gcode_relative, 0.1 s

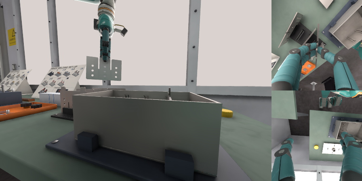R 318 -215 294, 0 0 -100, 0 100 0, 126, tips 0 -75 146, 12 74 147, -12 74 147. L 514 203 212, -2 5 -100, -87 -50 -1, 0, tips 0 8 144, 12 -6 146, -12 -6 146. Base. Head 11 4. Camera 185 18 116, 98 19 -8, 19 -98 0

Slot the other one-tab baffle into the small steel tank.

T2 G91 G1 X-9.5 Y-8.6 Z-0.1 A0.2 B0.4 C4.0 S0.0
